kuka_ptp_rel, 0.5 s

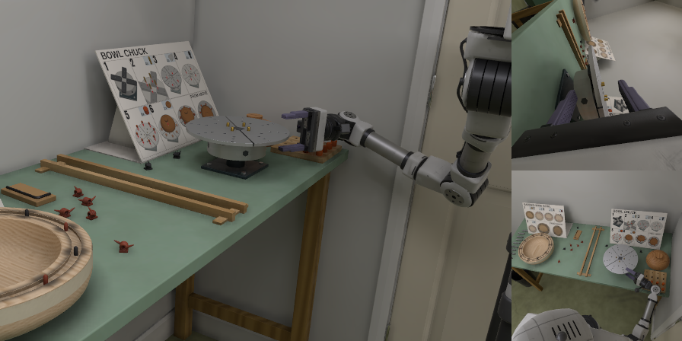R joints -89 -38 108 95 124 -76 16, 712 -127 99, 45 89 1, 0 -1 100, 75. Torso joints 668. Base. Camera 192 1185 468, 39 -86 -32, -90 -44 8

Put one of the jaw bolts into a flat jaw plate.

PTP_REL {A1 2.66, A2 -1.44, A3 2.63, A4 -0.68, A5 1.72, A6 0.63, A7 1.23}
